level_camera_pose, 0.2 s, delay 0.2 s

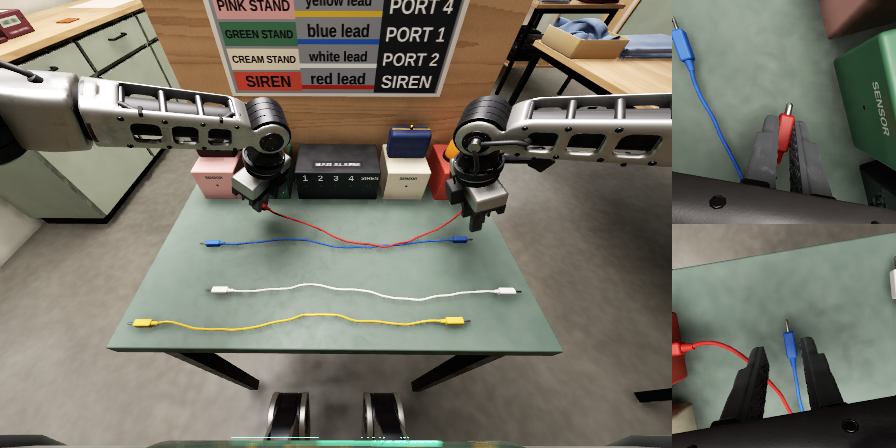R 270 370 321, 34 94 2, 7 0 -100, 28. L -165 384 377, -30 94 16, 48 0 88, 11. Base. Head 0 50. Camera 444, 0 77 64, 100 0 0
R568593330534594502507500400028 L459596344470594516548500588011 B500500500 E500500

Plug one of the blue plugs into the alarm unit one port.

R568593330534594500502500400028 L459596344470594516548500588000
